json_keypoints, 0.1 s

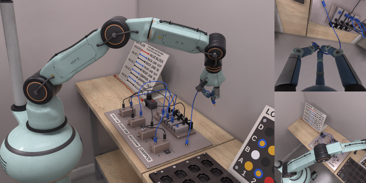R 556 -382 244, 31 21 -93, 33 89 31, 8, tips 0 -16 147, 9 5 148, -9 5 147. Camera -279 -1015 755, 53 73 -44, 81 -59 -2
{"arm": {"points": [518.4, -407.5, 355.5, 551.4, -394.6, 240.0, 560.4, -369.9, 248.7], "thumb": [0.0, -15.6, 146.9], "index": [8.6, 4.7, 147.6], "middle": [-9.0, 4.7, 147.3]}}

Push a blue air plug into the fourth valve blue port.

{"arm": {"points": [517.1, -412.1, 337.0, 551.2, -391.6, 223.1, 559.3, -370.4, 232.0], "thumb": [0.0, -15.6, 147.0], "index": [7.0, 4.4, 146.0], "middle": [-7.4, 3.7, 146.2]}}
